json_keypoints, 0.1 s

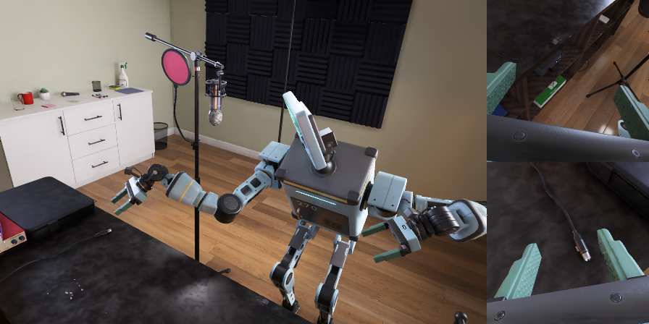R 667 -635 146, 66 -46 -60, -47 -87 16, 65. L 425 266 238, 43 -75 -50, -86 -50 0, 110. Camera 1320 334 855, -78 -47 -41, -54 84 6
{"right": {"points": [587.8, -579.9, 217.3, 686.5, -598.8, 139.3, 646.6, -672.2, 152.4]}, "left": {"points": [373.1, 355.9, 298.4, 369.1, 233.3, 238.5, 481.3, 298.8, 237.9]}}

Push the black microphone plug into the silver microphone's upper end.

{"right": {"points": [590.7, -593.7, 205.5, 687.3, -609.5, 125.5, 652.5, -680.0, 136.8]}, "left": {"points": [373.3, 355.8, 297.7, 369.2, 233.3, 237.8, 481.5, 298.8, 237.1]}}
